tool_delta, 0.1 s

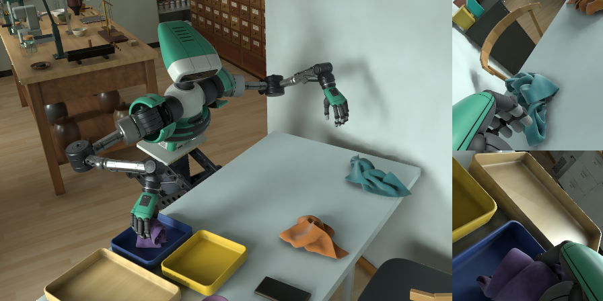R -314 1019 1341, 0 100 1, -37 1 -93, 15, tips 15 35 124, 21 65 125, 4 66 125, -12 61 121, -28 63 109. L 399 890 1885, 1 100 -1, -39 1 92, 60, tips 15 -9 124, 21 -84 125, 4 -84 125, -13 -84 122, -27 -87 110. Base. Camera 1075, -3 47 88, 100 6 0

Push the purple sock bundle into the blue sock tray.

R500497511500500500499t500501500i500500500m500499500r500500500l500500500 L500500500500500500499t500499500i500500500m500501500r500500500l499501500 B500500500
